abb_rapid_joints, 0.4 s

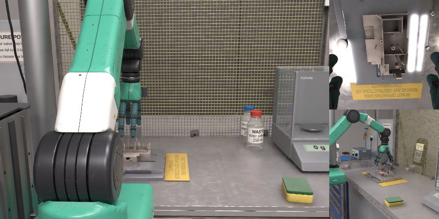R joints -89 37 83 2 60 -2, 63 545 137, -4 1 -100, 1 100 1, 126, tips 19 -74 146, 18 74 146, -18 74 147, -18 -74 147. Torso joints 830. Camera 207 -488 415, -3 98 -21, 100 3 -1
MoveAbsJ [-88.8,37.2,82.9,2.4,59.6,-1.9], vmax, fine, tool0;
g_MoveTo 126.1;
Set_thumb [18.9,-73.8,146.3];
Set_index [18.4,74.3,146.4];
Set_middle [-18.4,74.2,146.6];
Set_ring [-18.4,-74.1,146.7];
Set_torso [830.0];

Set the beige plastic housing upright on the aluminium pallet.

MoveAbsJ [-88.7,32.9,83.1,2.3,64.0,-1.8], vmax, fine, tool0;
Set_index [18.4,74.6,147.0];
Set_middle [-18.4,74.1,146.7];
